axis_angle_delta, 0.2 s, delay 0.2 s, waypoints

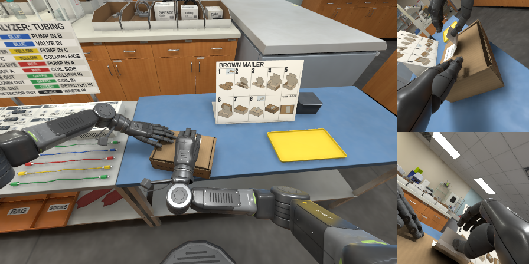R 468 23 939, 83 -13 -54, 53 -8 84, 24, tips 15 26 125, 22 65 126, 4 65 125, -13 65 122, -27 67 109. L 517 175 845, 1 -18 -98, -2 98 -18, 30, tips 55 -104 75, 27 -144 97, 4 -153 102, -18 -145 98, -40 -123 85. Base. Head -3 46. Camera 87 -2 1398, 67 -4 -74, -5 -100 0

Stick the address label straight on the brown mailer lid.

right position: -0.1 0.0 -0.3; rotation: 0.17 0.98 -0.03 0.5; gripper: 2.3; thumb: 0.0 0.0 0.0; index: 0.0 0.1 0.1; middle: 0.0 -0.1 0.0; ring: 0.0 0.0 0.0; little: 0.0 0.0 0.0
left position: -0.1 0.0 0.0; rotation: 1.00 -0.01 0.02 0.2; gripper: 2.9; thumb: 0.0 0.0 0.0; index: 0.0 0.0 0.0; middle: 0.0 0.1 0.1; ring: 0.0 0.0 0.0; little: 0.0 0.0 0.0
base: 0.0 0.0 0.0
head: -0.1 -0.1
